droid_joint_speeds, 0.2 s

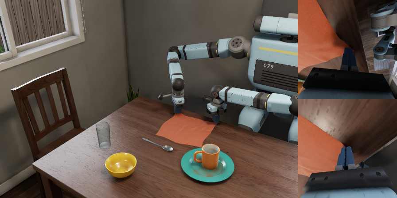R joints 46 74 -58 115 76 -85 -98, 476 -455 26, -1 0 -100, -70 -72 0, 1. L joints 78 -13 -96 79 79 -85 -29, 446 -227 26, 0 0 -100, -85 52 0, 0. Torso joints 158. Camera 1816 351 939, -70 -53 -47, -59 81 -3

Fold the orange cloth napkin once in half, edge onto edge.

[0.05, -0.01, 0.04, -0.01, 0.05, -0.07, -0.01, 1.00, 0.05, 0.00, 0.05, 0.00, 0.04, -0.05, -0.02, 1.00, 0.000]
